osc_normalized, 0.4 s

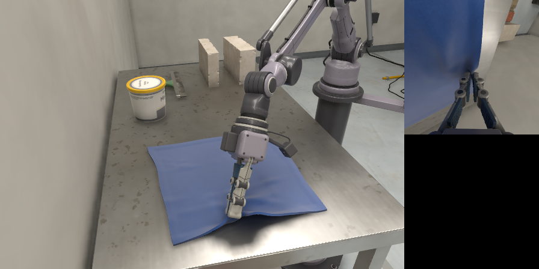R 733 -7 33, 57 11 -81, 57 66 49, 4. Camera 1103 192 460, -69 -50 -53, -57 82 -3

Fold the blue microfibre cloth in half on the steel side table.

[0.002, 0.021, -0.004, -0.028, 0.021, 0.006, 0.89]
